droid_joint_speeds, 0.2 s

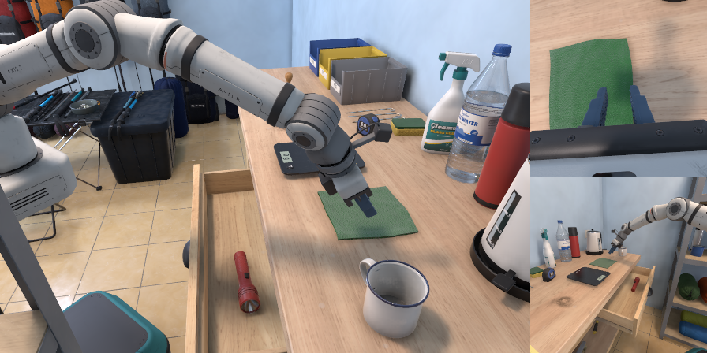R joints 71 64 50 28 42 -40, 400 -757 237, 44 -31 -84, -71 -69 -12, 29. Torso joints 555. Camera -165 -954 665, 67 52 -54, 60 -80 -2

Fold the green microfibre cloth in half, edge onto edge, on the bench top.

[0.02, 0.59, -0.92, -0.15, 0.30, 0.19, 0.74, 0.000]
